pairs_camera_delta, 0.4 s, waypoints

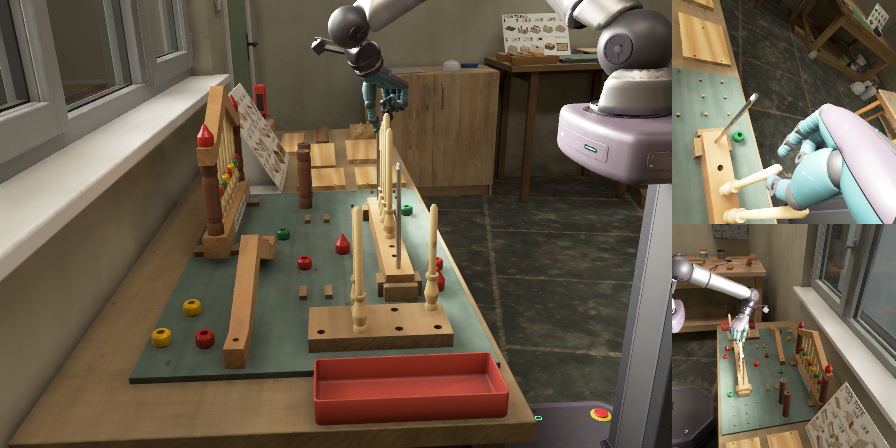R 98 -214 1260, 7 92 38, 64 -34 69, 13, tips 15 27 124, 15 66 126, 6 43 74, -10 40 66, -21 39 59. Base. Camera 510, -3 -94 -35

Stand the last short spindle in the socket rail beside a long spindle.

position x=-56 y=-21 z=-104 rotation rx=+1.0 ry=-25.1 rz=-10.5 grip=+1 thumb thumb_x=+0 thumb_y=-1 thumb_z=+0 index index_x=+0 index_y=+1 index_z=+0 middle middle_x=+0 middle_y=+0 middle_z=-1 ring ring_x=+0 ring_y=+0 ring_z=+0 little little_x=+0 little_y=+0 little_z=-1
